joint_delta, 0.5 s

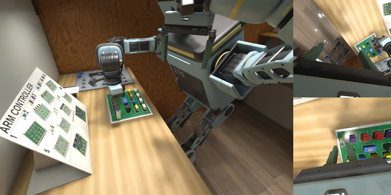R joints 122 10 -87 86 -89 94 -101, 510 6 898, -1 -1 -100, -6 -100 1, 28. L joints 162 52 -85 114 -49 112 -78, 354 241 1160, 0 0 -100, 52 -86 0, 110. Torso joints 352. Base. Camera 630 556 1293, -38 -75 -54, -89 45 0

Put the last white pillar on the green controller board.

R524497519492522526498500
